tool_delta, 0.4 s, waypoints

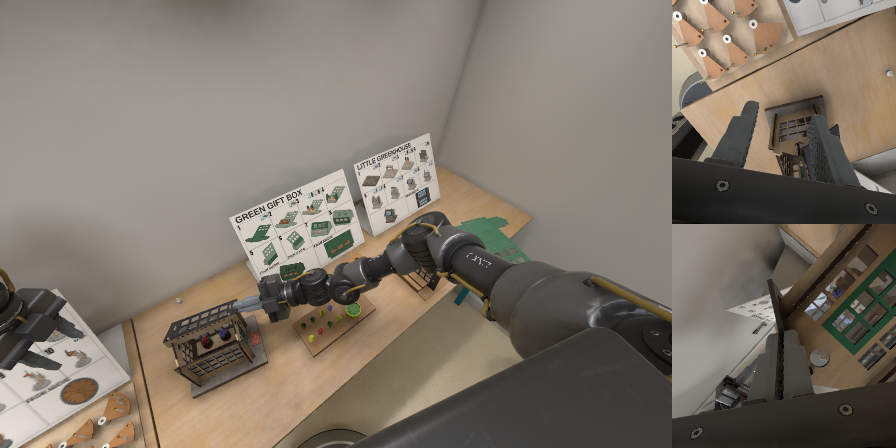R -250 632 319, -97 21 -16, 26 82 -51, 3. L -501 501 171, 0 100 0, 4 0 100, 44. Base. Head -20 46. Camera 796, 0 72 70, 100 0 0

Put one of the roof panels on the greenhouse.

R500503500499500500514 L500500500499500500500 B500500500 E501500
